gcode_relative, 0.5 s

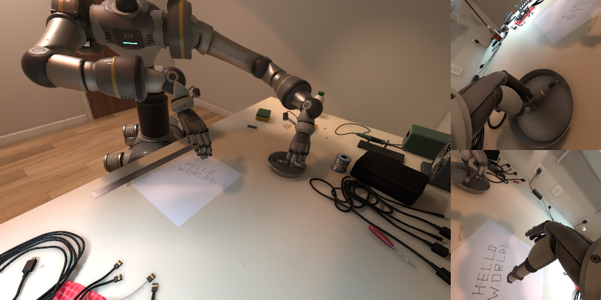R 576 242 852, 2 2 -100, 79 62 3, 80, tips 13 -7 104, 18 85 105, 3 85 105, -10 86 102, -24 85 87. L 549 562 765, 1 -1 -100, -86 51 -1, 6, tips 13 -27 105, 20 -46 106, 5 -46 106, -9 -35 48, -18 -35 44. Camera 1106 242 1202, -82 13 -56, 10 99 7

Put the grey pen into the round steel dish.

T2 G91 G1 X0.2 Y0.0 Z-3.0 A0.0 B0.0 C0.0 S7.6
T2 M100 (thumb) -1.2 12.7 3.1
T2 M100 (index) 1.2 -6.5 1.6
T2 M100 (middle) 0.5 -6.1 2.1
